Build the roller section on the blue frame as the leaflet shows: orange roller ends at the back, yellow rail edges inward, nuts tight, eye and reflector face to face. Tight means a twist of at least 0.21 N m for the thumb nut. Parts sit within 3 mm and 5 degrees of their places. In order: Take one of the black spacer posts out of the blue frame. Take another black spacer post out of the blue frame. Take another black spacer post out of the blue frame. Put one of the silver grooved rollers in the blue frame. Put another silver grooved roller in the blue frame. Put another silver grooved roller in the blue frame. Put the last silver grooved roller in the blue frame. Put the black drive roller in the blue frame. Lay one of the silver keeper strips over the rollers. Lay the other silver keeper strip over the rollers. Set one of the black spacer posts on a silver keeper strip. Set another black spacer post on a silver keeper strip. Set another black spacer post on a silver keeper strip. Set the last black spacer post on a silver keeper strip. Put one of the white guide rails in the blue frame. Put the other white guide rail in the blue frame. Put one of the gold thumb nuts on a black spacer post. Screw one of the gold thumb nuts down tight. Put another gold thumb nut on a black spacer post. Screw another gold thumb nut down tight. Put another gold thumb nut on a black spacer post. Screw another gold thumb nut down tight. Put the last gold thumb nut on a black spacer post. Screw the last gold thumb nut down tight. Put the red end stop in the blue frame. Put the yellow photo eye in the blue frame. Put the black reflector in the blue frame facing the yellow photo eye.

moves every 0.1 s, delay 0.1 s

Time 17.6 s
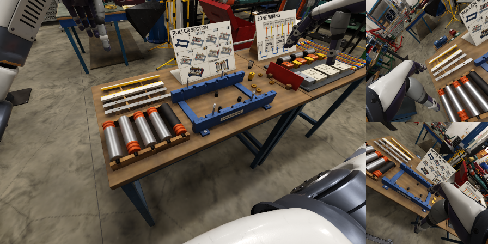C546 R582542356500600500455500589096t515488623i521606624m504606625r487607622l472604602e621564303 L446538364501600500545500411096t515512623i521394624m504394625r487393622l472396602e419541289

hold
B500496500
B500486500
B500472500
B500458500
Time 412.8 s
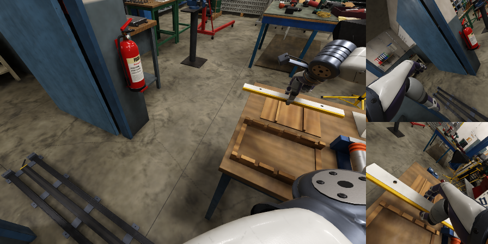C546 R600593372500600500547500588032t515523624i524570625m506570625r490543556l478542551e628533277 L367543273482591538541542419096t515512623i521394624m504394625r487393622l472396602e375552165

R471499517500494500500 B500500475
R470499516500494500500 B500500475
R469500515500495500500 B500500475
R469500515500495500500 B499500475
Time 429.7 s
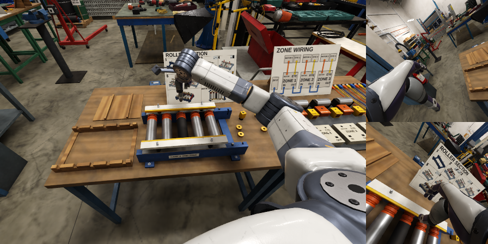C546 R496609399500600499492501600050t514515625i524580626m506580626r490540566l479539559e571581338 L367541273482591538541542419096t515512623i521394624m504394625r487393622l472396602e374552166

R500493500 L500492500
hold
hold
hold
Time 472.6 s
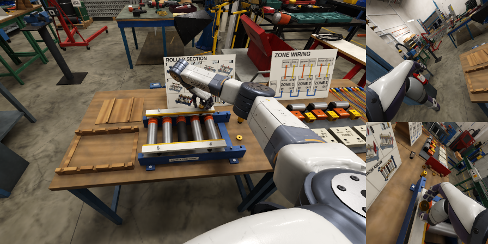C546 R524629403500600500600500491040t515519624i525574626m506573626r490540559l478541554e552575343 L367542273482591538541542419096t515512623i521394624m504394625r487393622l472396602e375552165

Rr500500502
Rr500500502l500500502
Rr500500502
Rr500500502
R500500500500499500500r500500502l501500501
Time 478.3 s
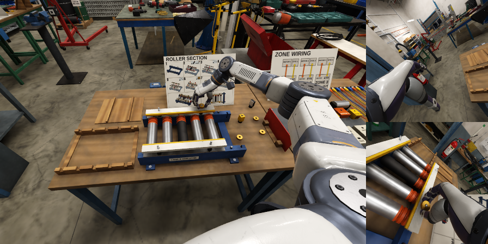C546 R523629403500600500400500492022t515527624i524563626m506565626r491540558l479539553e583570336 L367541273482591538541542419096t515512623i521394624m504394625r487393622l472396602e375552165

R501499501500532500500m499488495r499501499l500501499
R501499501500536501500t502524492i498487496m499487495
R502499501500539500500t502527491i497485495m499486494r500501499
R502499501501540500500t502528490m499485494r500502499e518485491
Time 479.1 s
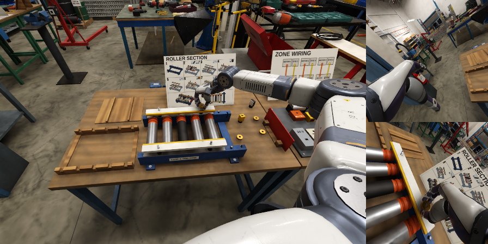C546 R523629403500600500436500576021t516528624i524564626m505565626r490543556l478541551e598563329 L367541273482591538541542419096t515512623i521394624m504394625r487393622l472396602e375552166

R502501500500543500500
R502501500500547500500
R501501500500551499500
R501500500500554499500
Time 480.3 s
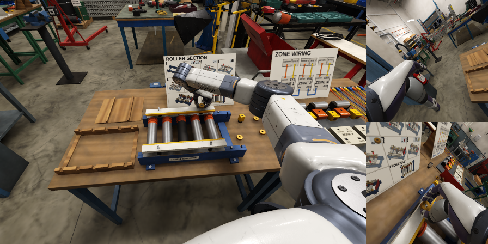C547 R524629403499600500597501525021t515527624i524563626m505564626r490543556l478541551e562573342 L367541273482591538541542419096t515512623i521394624m504394625r487393622l472396602e375552165

R500500499500522500500
R500500499500513500500
hold
hold
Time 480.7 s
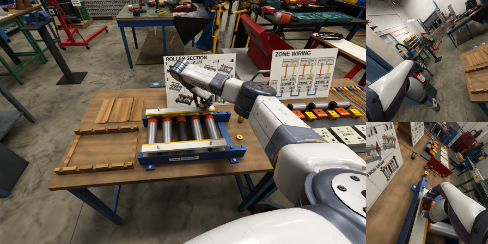C547 R524629403500600501600500492021t515527624i524563626m505564625r490543556l478541551e552574343 L367541273482591538541542419096t515512623i521394624m504394625r487393622l472396602e375552165

Rt502524492i498486495m500489495
Rt500510497i499494498m500495498
Rt500499500i500501500m500501500
Rt500497500i499503500m500503500
Rt500496500i499505500m500505500
Rt500492500i500511500m500510500r500498503l500500502
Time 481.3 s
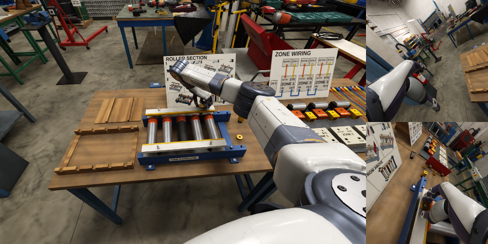C547 R524629403500600501600500491025t516525624i525565626m505566626r490543556l478541551e552574343 L367541273482591538541542419096t515512623i521394624m504394625r487393622l472396602e374552165

Rt499493500i500510499m501507500r500497504l500499503
Rt500497500i500505500r500498506l501498506
Rt500501500l501498505
Rt500502500l500500503
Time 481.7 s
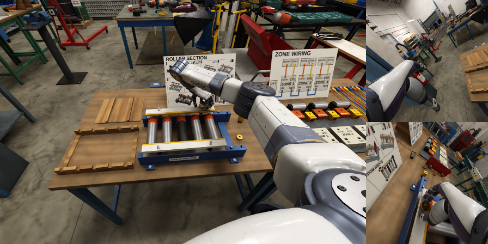C546 R524629403500600501600500491041t515518624i524575626m505574626r490541559l478541553e552574343 L367541273482591538541542419096t515512623i521394624m504394625r487393622l472396602e375552166

Ri500499500r500500502l500500502
Rr500500502l500500502
Rr500500502
Rr500500502
R500500500500498500500r500500502l500500501
R500500500500491500500e508496500
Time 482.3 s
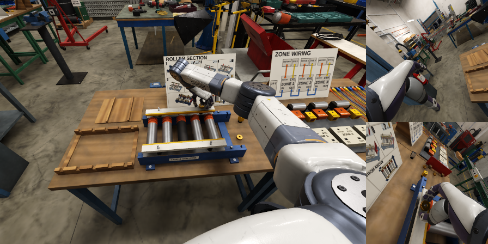C546 R523629403500600501600500491039t515520624i524574626m506574626r490541564l479539559e552574343 L367541273482591538541542419096t515512623i521394624m504394625r487393622l472396602e375552165

R500500500500482500500
R500499501500472500500
R500500500500464500500
R500499500500455500500
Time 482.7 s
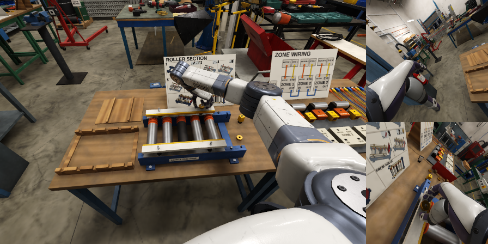C546 R523630403500600500599500514039t515520624i524574626m506574626r490540566l479539560e558574343 L367542273482591538541542419096t515512623i521394624m504394625r487393622l472396602e375552165

R500500500500449500500e547490491
R501500500500447500500
R501500499500446500500
R501500499500447501500
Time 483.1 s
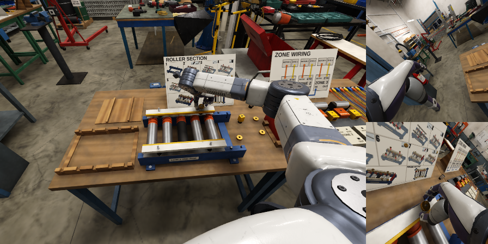C547 R523630403500600500576500565039t515520624i524574626m506574626r490541566l479539560e575570339 L367542273482591538541542419096t515512623i521394624m504394625r487393622l472396602e375552165

R500500500500447501500
R500500500500446501500e537488482
R500499501500448501500
R500498501500453501500
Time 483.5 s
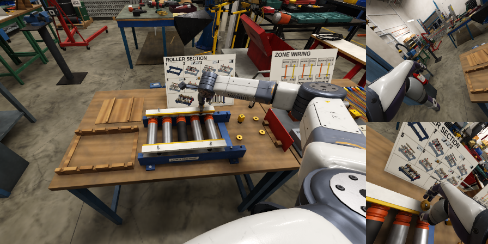C546 R523630403501600499503501600039t515520624i524574626m506574626r490541566l479539560e591567333 L367542273482591538541542419096t515512623i521394624m504394625r487393622l472396602e375552165

R501498501500458501500e513491492
R500498501500461501500
R500498502500462501500
R500500501500463501500
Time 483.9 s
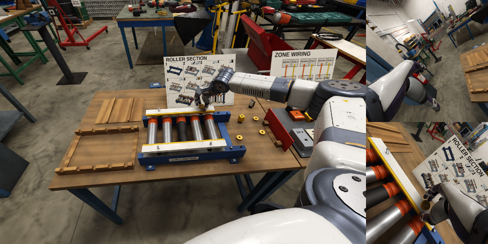C546 R523630402501600499451501587039t515520624i524574626m506574626r490541566l479539560e597564329 L367542273482591538541542419096t515512623i521394624m504394625r487393622l472396602e375552165

R501500501500462501500
R500500501500461501500
R499500501500460501500
R499500501501462501500
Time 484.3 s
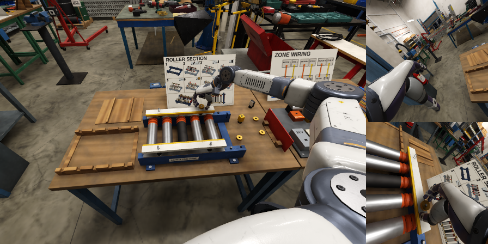C546 R523630403501600499411501546039t515520624i524574626m506574626r490541566l479539560e594566331 L367542273482591538541542419096t515512623i521394624m504394625r487393622l472396602e375552165

R500500500501466500500
R500499500500473500500
R500499500500480500500
R500500500500489500500
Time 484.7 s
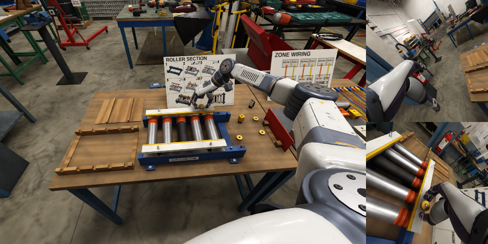C547 R523630403500600500400500501039t515520624i524574626m506574626r490541566l479539560e585570335 L367542273482591538541542419096t515512623i521394624m504394625r487393622l472396602e375552165

hold
hold
hold
hold
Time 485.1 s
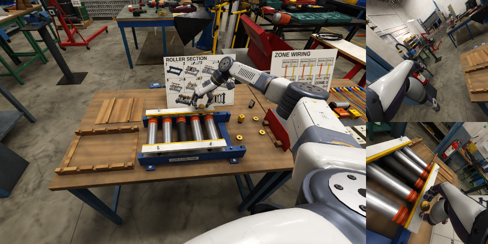C546 R523629403500600500400500491039t515520624i524574626m506574626r490541566l479539560e582571337 L367542273482591538541542419096t515512623i521394624m504394625r487393622l472396602e375552165

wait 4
Rt500505500i500493500m501495500
hold
Ri500493500m500495500
Rt500504500i500493500m500494500
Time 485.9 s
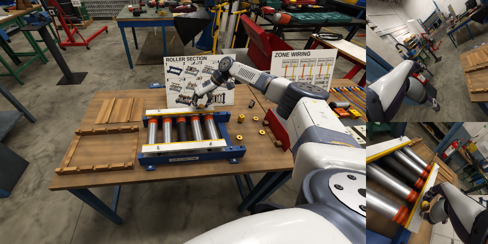C546 R523629403500600500400500491031t515523624i524569626m507570626r490541566l479539560e582571337 L367542273482591538541542419096t515512623i521394624m504394625r487393622l472396602e375552165

Rt500504500i500493500m500494500
Rt500501500m500494500
Rt500505499i499495499m500497499
Rt501517495i498491496m499493496r500500498l500500498
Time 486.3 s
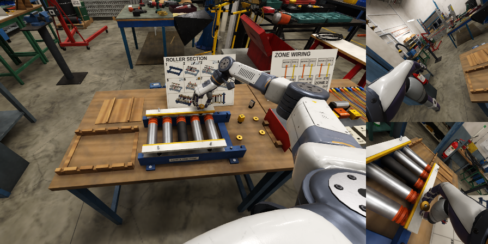C546 R523629403500600500400500491025t515524625i525564627m507565626r490541566l479539560e582571337 L367542273482591538541542419096t515512623i521394624m504394625r487393622l472396602e375552165

Rt502527491i497487495m499489494r500500497l501500497
Rt503529489i497485494m499487494
Rt503528490i497484495r500500497l501501497
Rr500500497
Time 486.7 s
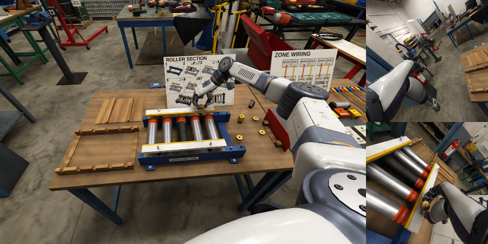C546 R523630403500600500400500491022t515527624i524563626m506565625r490540563l479539557e582571337 L367542273482591538541542419096t515512623i521394624m504394625r487393622l472396602e375552165

Rl500500498
Ri498484494r500500497l500500498
hold
Rr500501497l500501498
R500499500500504500500
